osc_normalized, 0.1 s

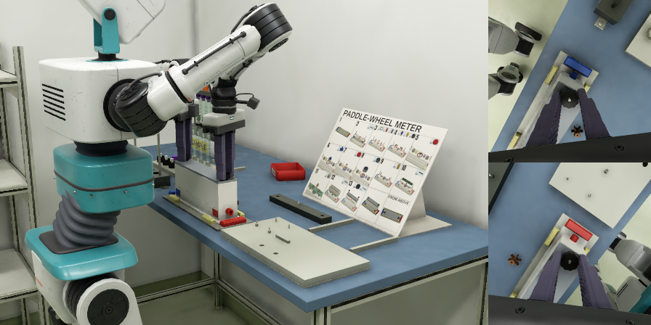R 349 -78 138, 0 0 -100, -92 -40 0, 28. L 357 166 138, 0 0 -100, 80 59 0, 28. Base. Camera -457 -1385 550, 54 81 -24, 83 -55 -1

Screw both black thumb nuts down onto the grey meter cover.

[0.000, 0.000, 0.000, 0.000, 0.000, 0.262, 0.32, 0.000, 0.000, 0.000, 0.000, 0.001, 0.264, 0.32, 0.000, 0.000, 0.000]
